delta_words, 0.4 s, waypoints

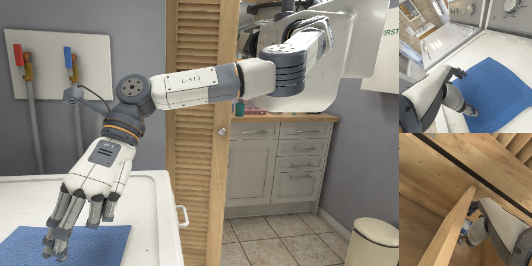R -262 141 1084, -98 12 -15, 15 1 -99, 59, tips 15 10 124, 24 84 126, 6 83 125, -10 40 65, -21 39 59. L -174 240 320, -25 97 1, 7 1 100, 90, tips 15 6 125, 24 -99 126, 6 -99 125, -10 -40 66, -21 -39 59. Camera 1256, 1 26 96, 100 -4 0

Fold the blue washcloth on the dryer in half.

R right 7 up 2 away 1 open 1t500499500i500500500m500500500r500500501l500500500 L open 1t500500500m501500500r500499500l500500500
